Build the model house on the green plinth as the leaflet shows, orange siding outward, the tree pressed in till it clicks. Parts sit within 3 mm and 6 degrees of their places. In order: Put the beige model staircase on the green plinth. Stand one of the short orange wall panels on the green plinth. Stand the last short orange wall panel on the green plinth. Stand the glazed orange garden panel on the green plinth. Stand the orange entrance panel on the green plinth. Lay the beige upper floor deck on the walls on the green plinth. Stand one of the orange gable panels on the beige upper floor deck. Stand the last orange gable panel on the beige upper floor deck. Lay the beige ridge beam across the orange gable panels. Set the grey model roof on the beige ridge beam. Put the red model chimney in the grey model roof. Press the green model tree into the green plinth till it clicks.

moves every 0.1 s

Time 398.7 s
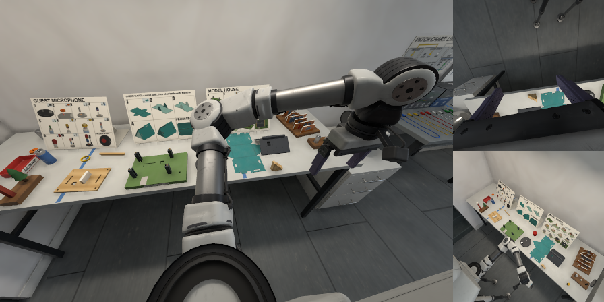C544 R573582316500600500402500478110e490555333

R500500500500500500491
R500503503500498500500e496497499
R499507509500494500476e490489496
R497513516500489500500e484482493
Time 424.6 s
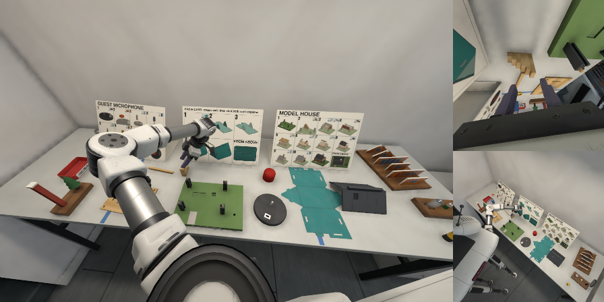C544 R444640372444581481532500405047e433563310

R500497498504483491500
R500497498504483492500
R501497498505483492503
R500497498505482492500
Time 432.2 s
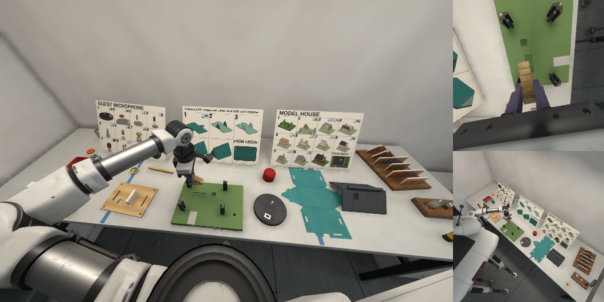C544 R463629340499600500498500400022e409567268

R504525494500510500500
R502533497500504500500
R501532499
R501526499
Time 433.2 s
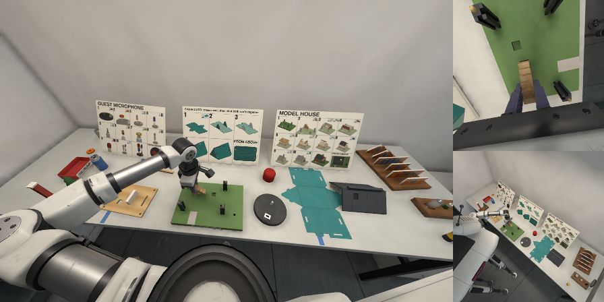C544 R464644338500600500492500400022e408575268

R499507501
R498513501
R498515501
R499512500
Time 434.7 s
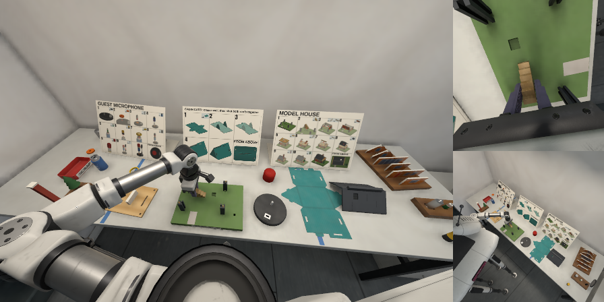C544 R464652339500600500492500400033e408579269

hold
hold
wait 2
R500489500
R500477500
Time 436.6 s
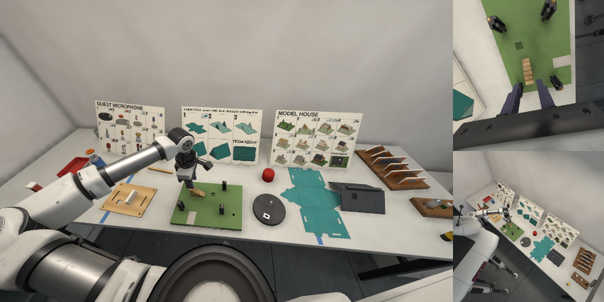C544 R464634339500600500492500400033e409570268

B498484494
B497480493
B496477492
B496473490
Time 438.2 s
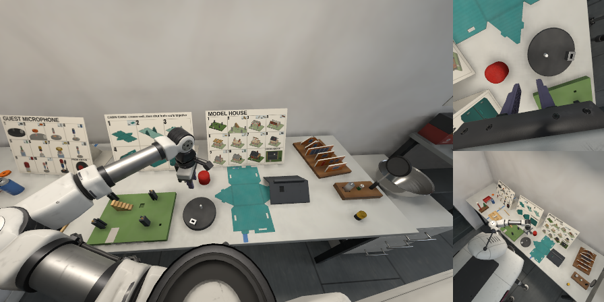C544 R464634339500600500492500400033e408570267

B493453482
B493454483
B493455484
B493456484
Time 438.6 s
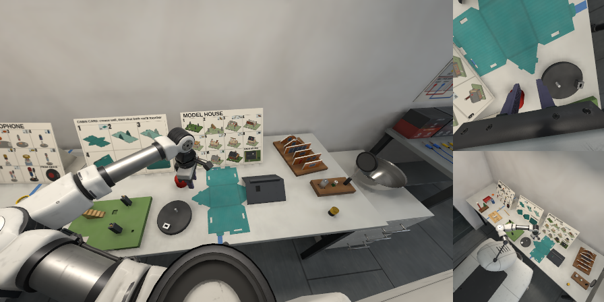C544 R464634339500600500492500400033e408570268

B493458484
B494460485
B495463486
B495466487
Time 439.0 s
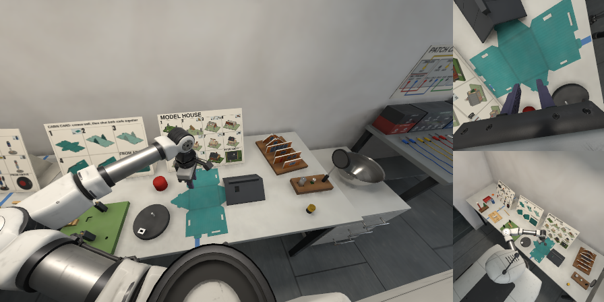C544 R463634339500600500492500400033e408570268

B495469488
B496471489
B496475491
B497479492
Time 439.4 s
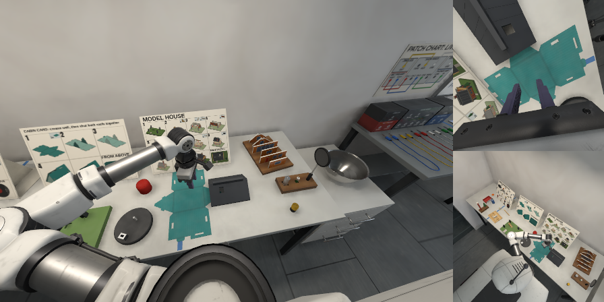C544 R463634339500600500492500400033e408570267

B497483494
B498486495
B499490496
B500494498
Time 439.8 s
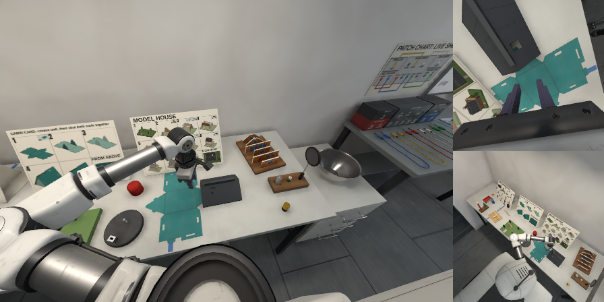C544 R463634339500600500492500400033e409570268

hold
hold
hold
hold
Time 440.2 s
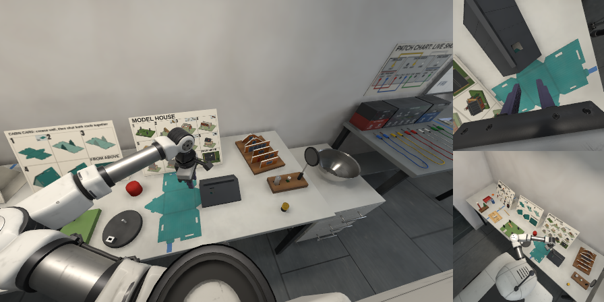C544 R463634339500600500492500400033e408570268

hold
R509500505500499500500
R520500510500497500503
R533499516500496500500
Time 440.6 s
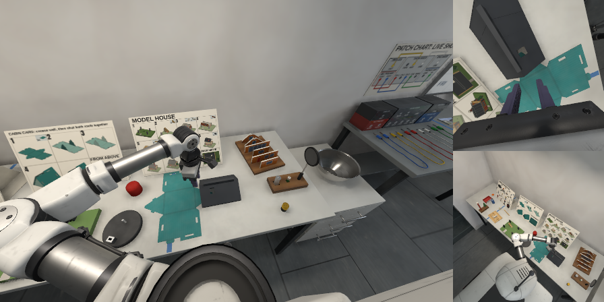C544 R469634341500600500494500400033e409570272

R540499520500494500500
R546499523500494500500
R548499524500493500495
R549499524500493500500
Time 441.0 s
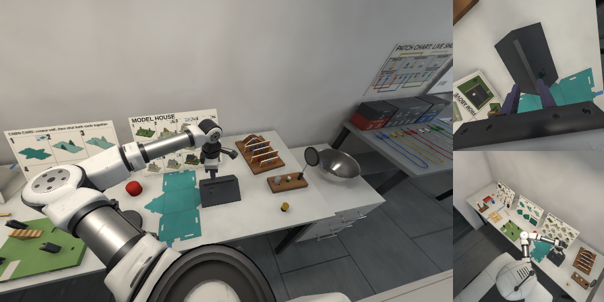C544 R485633349500600500502500400036e417569290

R549499524500493500492
R549499525500494500500
R549499525501494499500
R549499525501493499500
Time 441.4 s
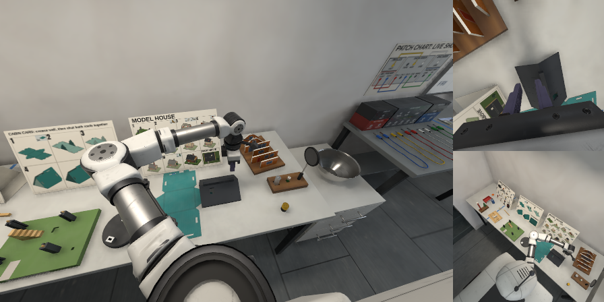C544 R507633361500600500513500401028e431569308

R549499525501493500500
R549499525500493500500
R549499525500493500500e544504531
R549499525501493500503e545506528
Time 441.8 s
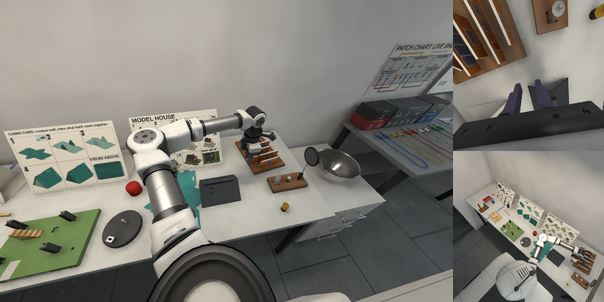C544 R524633370500600499521499402028e448569322

R549499525501494500500e547504525
R549499525501494499500
R548500524501493499500
R545502523501494500495
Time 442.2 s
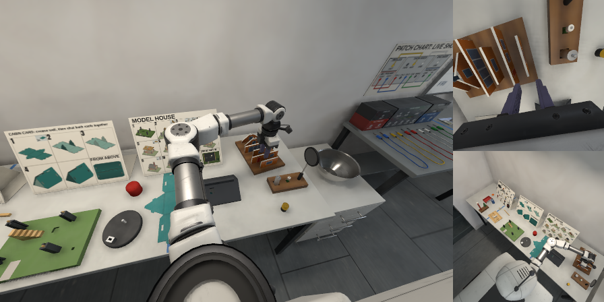C544 R547632381500600500532500405031e468571332

R539505520501495500500
R524511513
R510516505500498499505
R501513501
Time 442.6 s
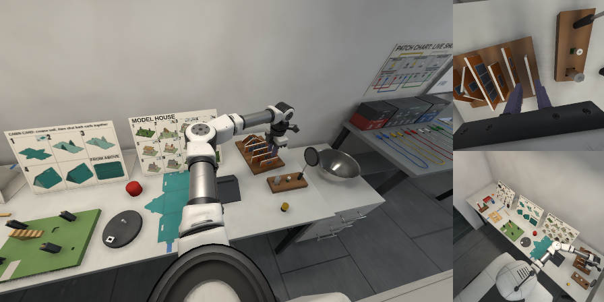C544 R556637385500600499536499407026e480573335

R499506500500500500500
hold
hold
hold
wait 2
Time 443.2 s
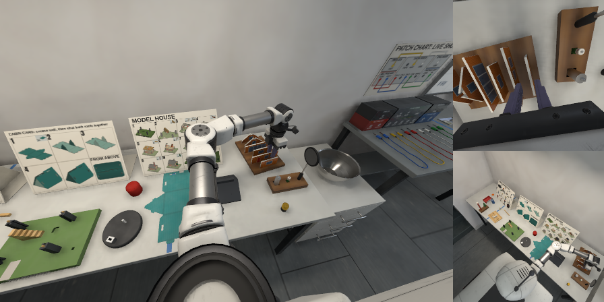C544 R555638385500600500535500406026e480574335

R501510498
R502520497500500500496
R502526497
R501525498500500500495
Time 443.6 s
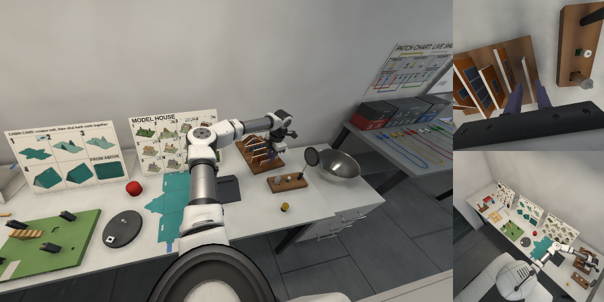C544 R556645384500600500535500406026e480577335

R500524499500500500505
R500520500
R500513500
hold
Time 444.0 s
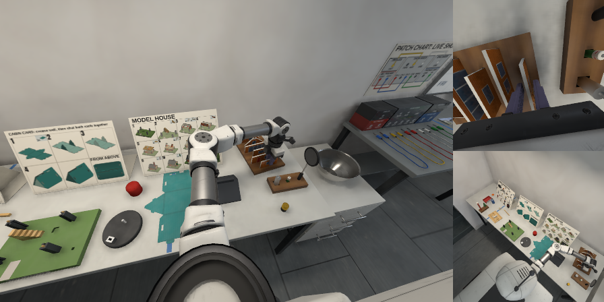C544 R556652384500600500535500406021e481581335

hold
R500499500500500500479
hold
hold
hold
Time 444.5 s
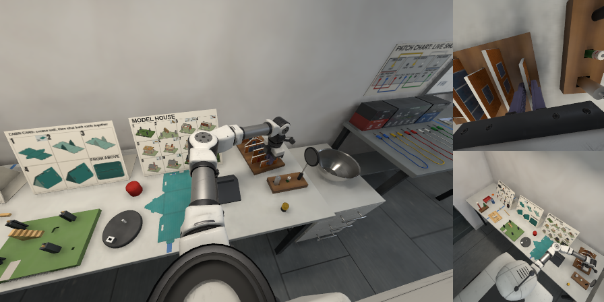C544 R556652384500600500535500406006e481581335

hold
hold
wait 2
R500491500
R500480500
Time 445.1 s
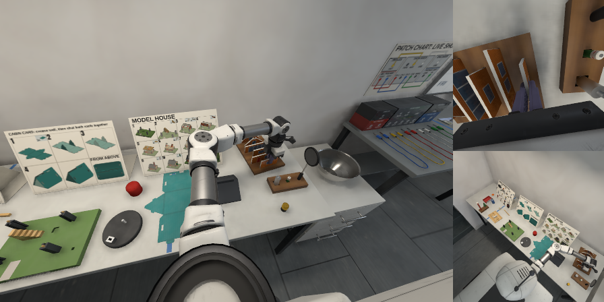C544 R556650384500600500535500406005e481581335

R500468500
R500464500
R500466501
R500474500
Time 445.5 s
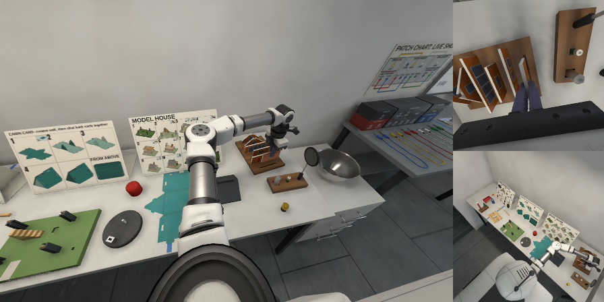C544 R556637384500600500535500406005e480574335

R500485500
hold
hold
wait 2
R492492497500498500500
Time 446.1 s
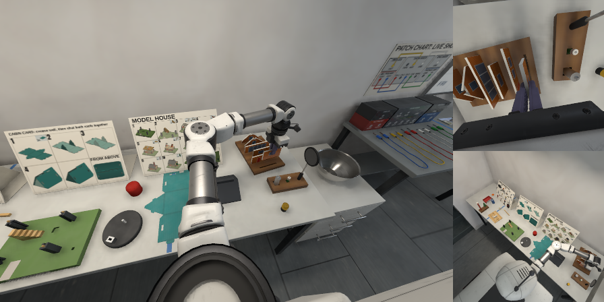C544 R556634384500600500535500406005e480572335

R482484493500496500500
R469478487500493500500
R460479483499491500500
R452485480499489500500
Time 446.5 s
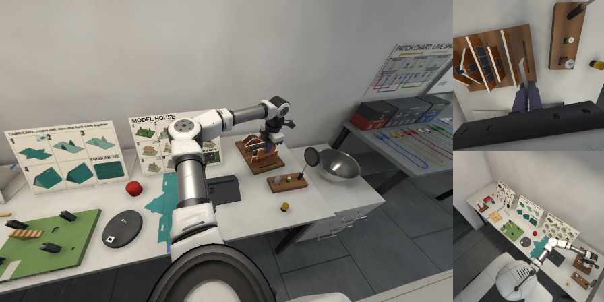C544 R545627379500600500543500410005e468567332

R448492478499489500500
R446497477500489500500
R445499477499490500500
R445500476499490500500e451502468
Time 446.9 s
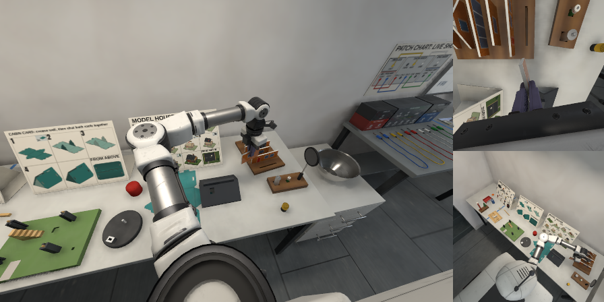C544 R526625372500600501555500416005e448564321

R445500477499489500500
R445500477499489500500
R445500477499490500500
R446500477500490501500
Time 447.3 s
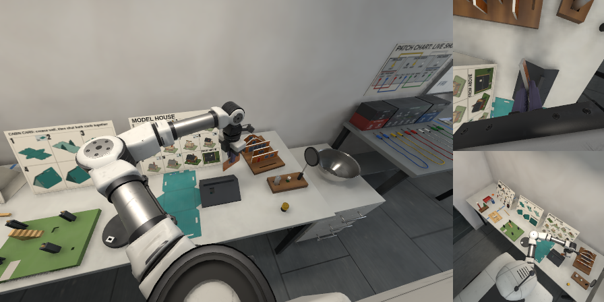C544 R501625361501600500568499426005e429565306

R446500477500489501500
R445500478499489500500
R445500478499490500500
R446500478500490500500
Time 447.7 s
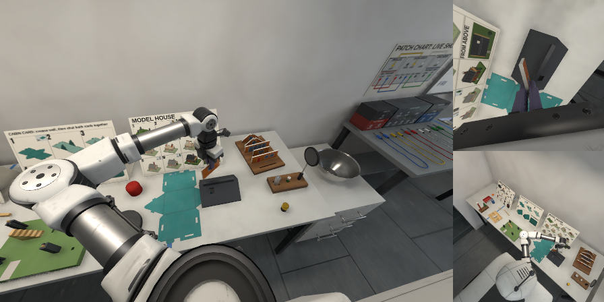C544 R479625352501600500578499437005e416564287

R446500477500490500500
R446500477499489500500
R446500478499489501500
R446501478500490501500e489505453
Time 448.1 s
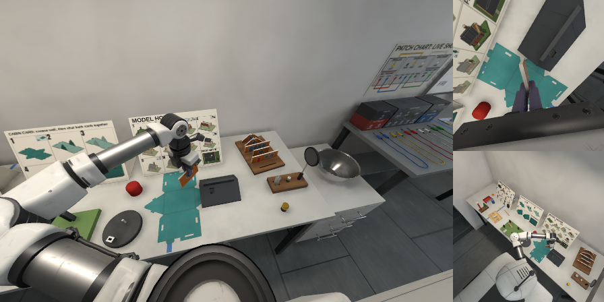C544 R457625343501600500586499450005e409564266

R445500477500490500500
R445500477500489500500
R445500478500489500500
R446500478500490501500
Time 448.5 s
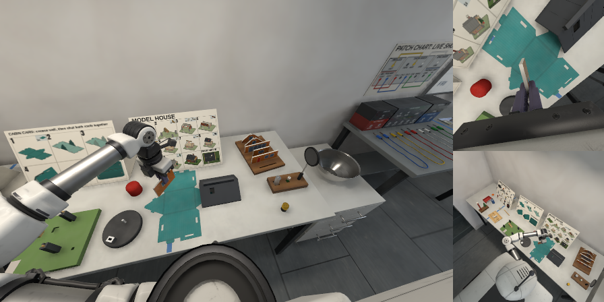C544 R435625333501600500593499463005e406566247

R446500478499490501500
R446500478499490501500
R446500478500489500500
R445500477500489500500
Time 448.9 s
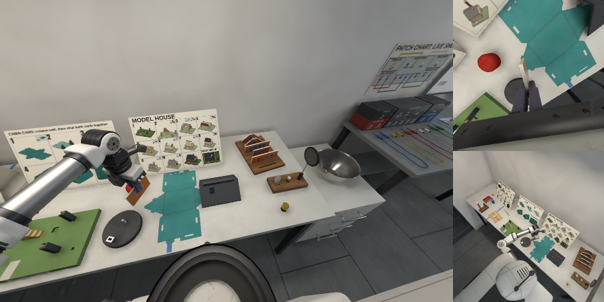C544 R413625324501600500597499477005e407566234

R445500477500490500500
R446500478500490500500
R446500478500489501500
R445500478500489501500
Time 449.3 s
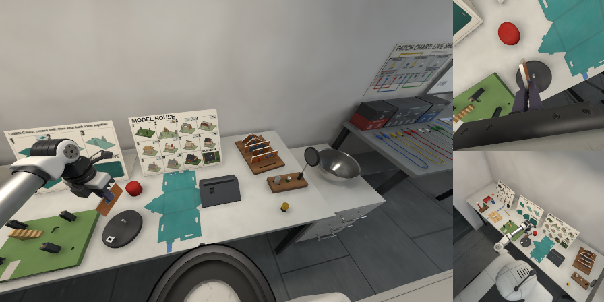C544 R391625315501600500600499492005e408567226

R445500478500490501500
R445500477500490500500
R446500477500490501500
R445500478500490501500
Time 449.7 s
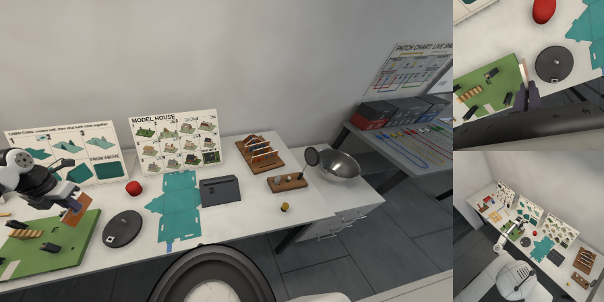C544 R372625306501600500600499504005e408568224

R446500479499490501500
R449502480499490501500
R456506482500491501500
R472513489
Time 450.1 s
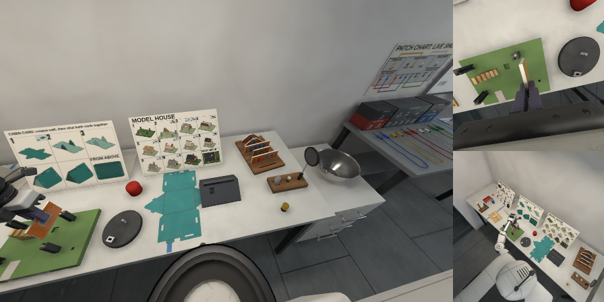C544 R349626297501600500598499520005e407569229

R489518496500498501500
R499514501
hold
R500500500
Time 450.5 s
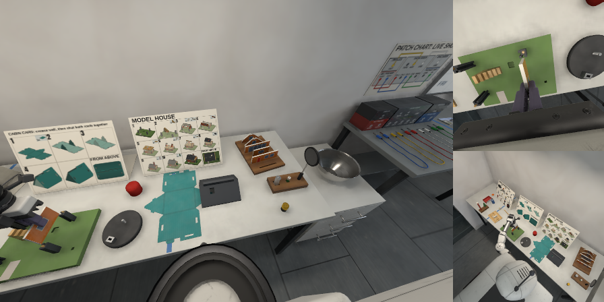C544 R346631296500600500598500521005e407572230

R500500500
hold
R500503502
R499507503
R498510504
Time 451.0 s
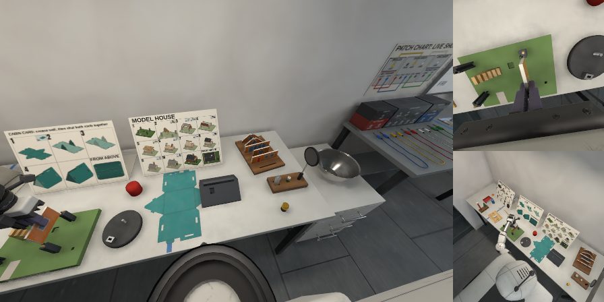C544 R346632296500600500598500521005e407572230

R499509502
R500507501501501500500
R500506500
R500505500500500500500
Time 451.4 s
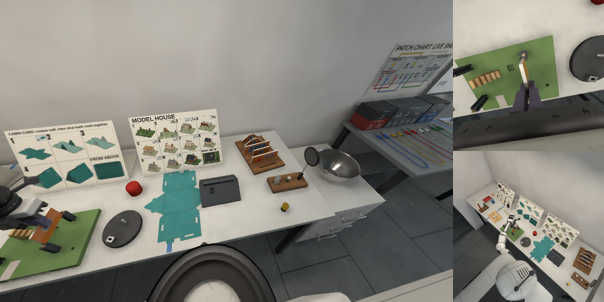C544 R345635297500600500598500521005e407574231

hold
hold
hold
R500512500
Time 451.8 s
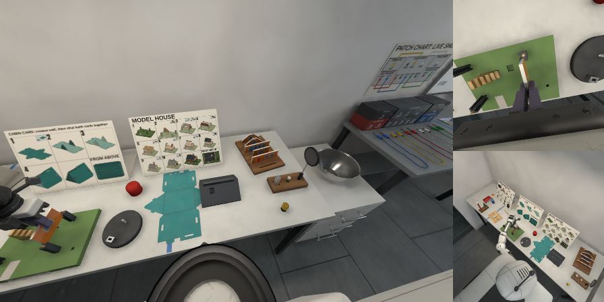C544 R345636297500600500598500521005e407574231

R500523500
R500530500
R500526500e501517499
R500520500
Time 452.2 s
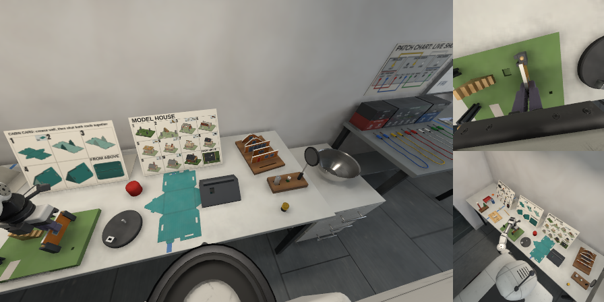C544 R345646297500600500598500521005e406579231

R500512500
R500505500
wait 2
R500501500500500500514
R500501500500500500512
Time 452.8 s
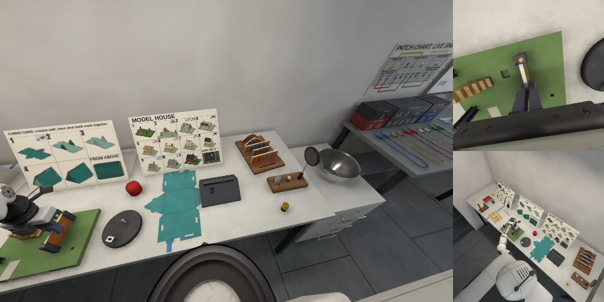C544 R345649297500600500598500521005e406581231

hold
hold
hold
hold
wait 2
